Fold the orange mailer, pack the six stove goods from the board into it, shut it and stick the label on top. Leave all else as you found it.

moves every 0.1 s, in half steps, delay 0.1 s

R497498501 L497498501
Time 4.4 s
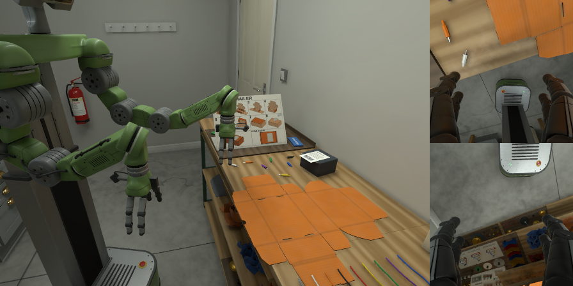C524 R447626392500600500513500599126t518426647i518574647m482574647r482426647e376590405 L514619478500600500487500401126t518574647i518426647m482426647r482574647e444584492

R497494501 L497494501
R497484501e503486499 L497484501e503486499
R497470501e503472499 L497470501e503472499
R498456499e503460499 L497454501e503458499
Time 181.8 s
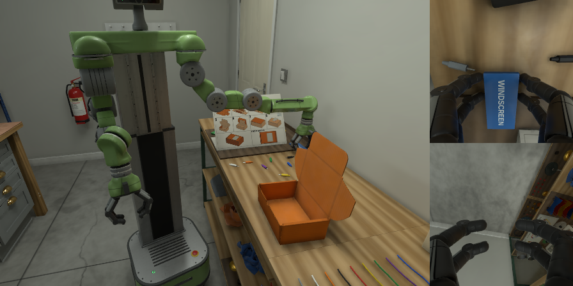C524 R435631391512597477588500547039t519472631i518528631m482528631r482472630e393595470 L622645541500600500402500478061t518538647i518461646m482462646r482538646e545572533

Lr500501500
Lt500495500i500505500m500505500r500495500
L497498501
Lt500495500i500505500
Lt500495500i500505500m500505500r500495500
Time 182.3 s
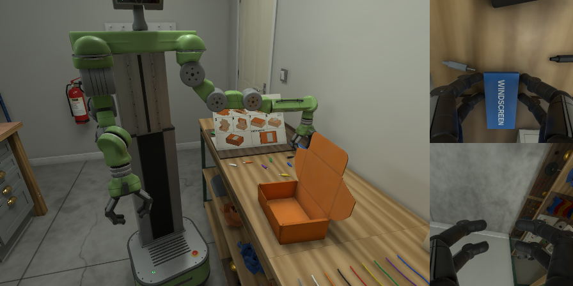C524 R435631391512597477588500547039t519472631i518528631m482528631r482472630e393595470 L622645541500600500402500478055t518535647i518464646m482465646r482535646e545572533

Lt500495500i500505500m500505500r500495500
Lt500499500i500501500m500501500r500499500
Lt500493498i500511498m500511498r500490498
Lt500486496i500521495m500521495r500480495
Lt500481495i500527493m500527493r500474493
hold
Lm500525493
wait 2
Re500498500 L497484501e502504501
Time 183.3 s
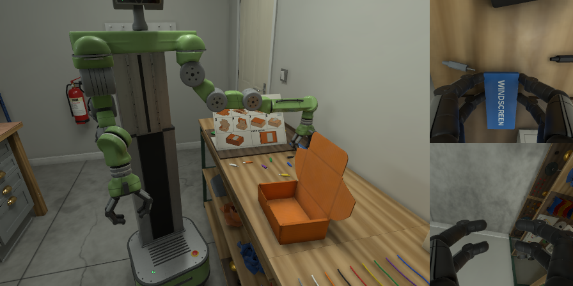C524 R435631391512597477588500547039t519472631i518528631m482528631r482472630e393595470 L622645541500600500402500478048t518532646i518467646m482468646r482532646e545572533

L497470501e500496500
L491454499e496492500
L485442493
L475430484
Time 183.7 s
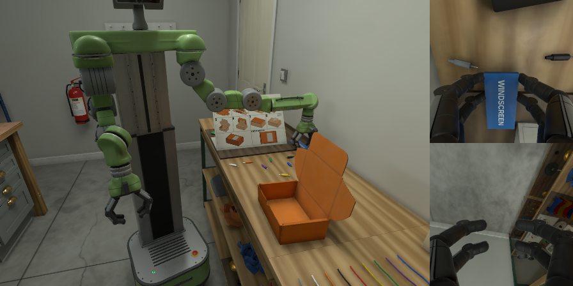C524 R436631391512597477588500547039t519472631i518528631m482528631r482472630e393594471 L621639541500600500402500478048t518532646i518467646m482468646r482532646e543572532

L466420471497502501500
L452426448498502499500
L442442424499502497500
L432470406498502496500
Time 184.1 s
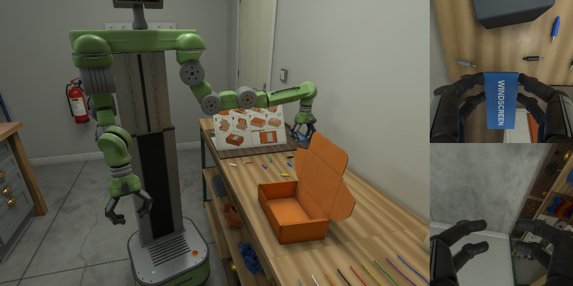C524 R435631391512597477588500547039t519472631i518528631m482528631r482472630e393594471 L614624533502600500402502479048t518532646i518467646m482468646r482532646e533570528

L428490397496500495500
L427498396496500495500
Re500498500 L427496399496502495500e433528467
L423496398496502495500
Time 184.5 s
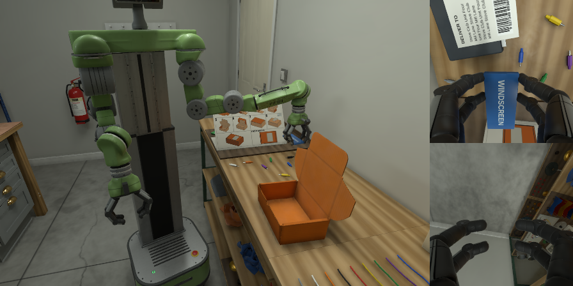C524 R435631391512597477588500547039t519472631i518528631m482528631r482472630e393594471 L599621512508600498402507479048t518532646i518467646m482468646r482532646e517575520

L418500398496502495500
L418498398495502497500
L419498400493502496500
L422494400492502495500
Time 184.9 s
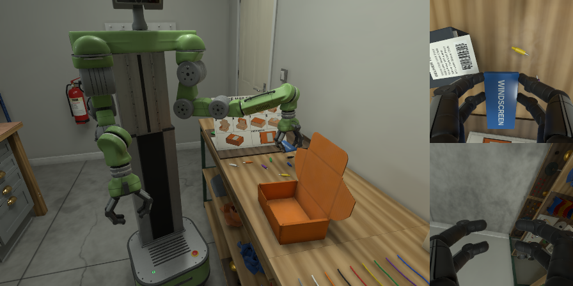C524 R435631391512597477588500547039t519472631i518528631m482528631r482472630e393594471 L583621491512599495403511481048t518532646i518467646m482468646r482532646e503579516

L424492399491502496500
L424490399491504496500
L423492401492504497500
L432496399493504500500
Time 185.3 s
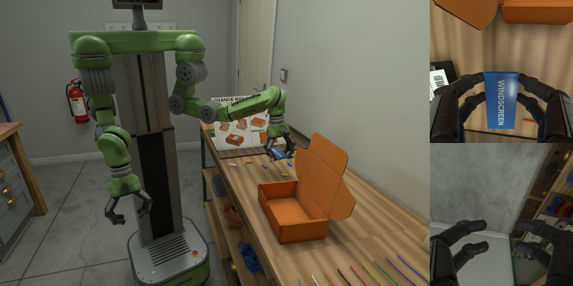C524 R435631391512597477588500547039t519472631i518528631m482528631r482472630e393594471 L568619470516598489403514482048t518532646i518467646m482468646r482532646e494583514

L447498397
L475498391502502508500
L497500386506502513500
L512502384509502515500
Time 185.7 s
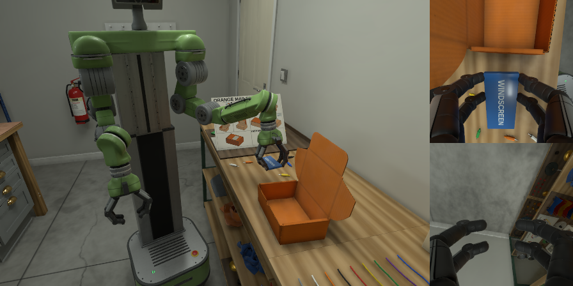C524 R435631391512596477588500547039t519472631i518528631m482528631r482472630e393594471 L559619448513599489402511483048t518532646i518467646m482468646r482532646e499579503

L520502387511502516500
L522498388510502514500
L519496393508502510500
L514494400504502505500
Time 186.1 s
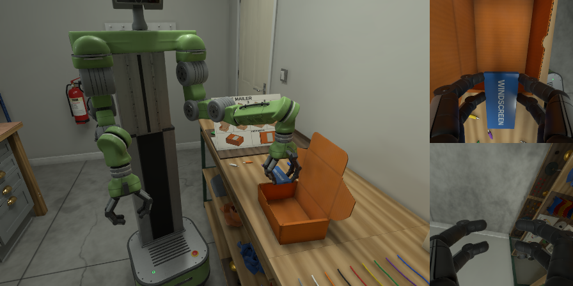C524 R436631391512597477588500547039t519472631i518528631m482528631r482472630e393594471 L563620425502600498401502485048t518532646i518467646m482468646r482532646e513567481

L515494410501500503500
L516498420
L514500430
L508500458
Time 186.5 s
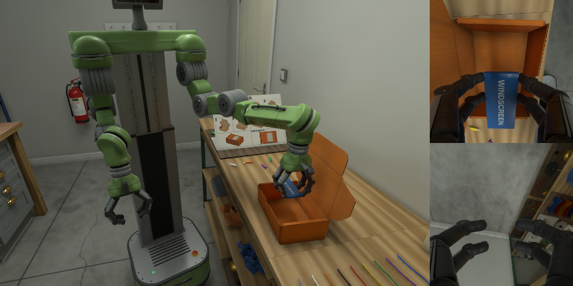C524 R435631391512597477588500547039t519472631i518528631m482528631r482472630e393594471 L566620406499600501401499485048t518532646i518467646m482468646r482532646e520556466

L503498485
hold
hold
hold
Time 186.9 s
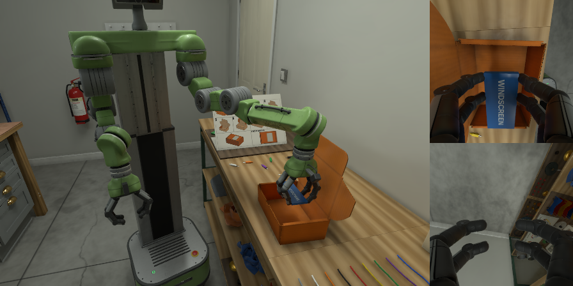C524 R435631391512597477588500547039t519472631i518528631m482528631r482472630e393594471 L566620403499600500401499485048t518532646i518467646m482468646r482532646e521556465

hold
hold
L501498503
L501498503
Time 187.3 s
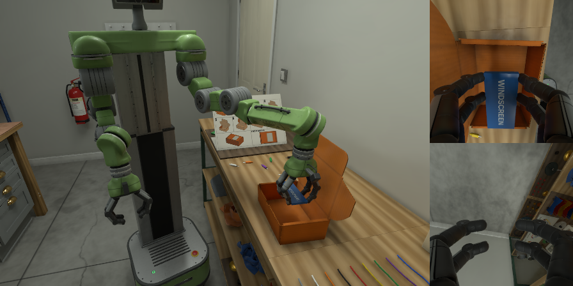C524 R435631391512597477588500547039t519472631i518528631m482528631r482472630e393594471 L567620402500600500401500485048t518532646i518467646m482468646r482532646e521556465

hold
hold
L500536504
L498576506
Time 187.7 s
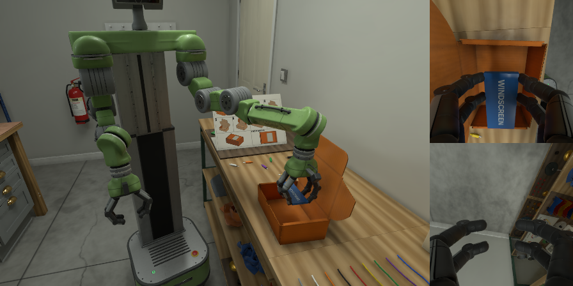C524 R435631391512597477588500547039t519472631i518528631m482528631r482472630e393594471 L567620402500600499401500485048t518532646i518467646m482468646r482532646e521557465

L498598506
L501592503
L501576503
L498552503
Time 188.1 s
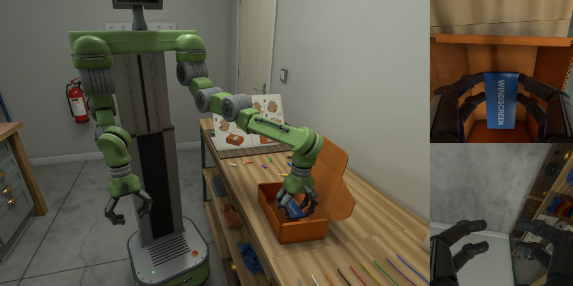C524 R435631391512597477588500547039t519472631i518528631m482528631r482472630e393594471 L567639403499600500401499485048t518532646i518467646m482468646r482532646e522564464

L498530503
L496518502
L497508501
L498502503
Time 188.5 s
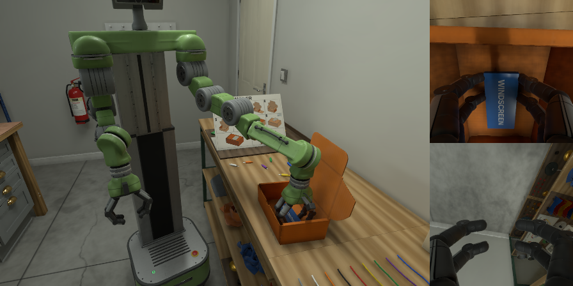C524 R435631391512597477588500547039t519472631i518528631m482528631r482472630e393594471 L567646403500600500401500485048t518532646i518467646m482468646r482532646e522566463

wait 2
Lt500487497i500519495m500519495r500481496
Lt500496499i500507499m500507499r500494499
Lt500501500i500499500m500499500r500501500
Lt500501500i500499500m500499500r500501500
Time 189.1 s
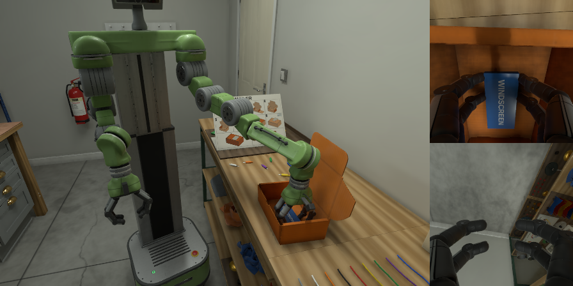C524 R435631391512597477588500547039t519472631i518528631m482528631r482472630e393594471 L567646403500600500401500485050t518533646i518467646m482468646r482533646e522566463

Lt500501500i500498500m500498500r500501500
Lt500501500i500498500m500498500r500501500
Lt500505500i500494500m500494500r500505500
Lt500508500i500492500m500491500r500508500
Lt500506500i500491500m500491500r500509500
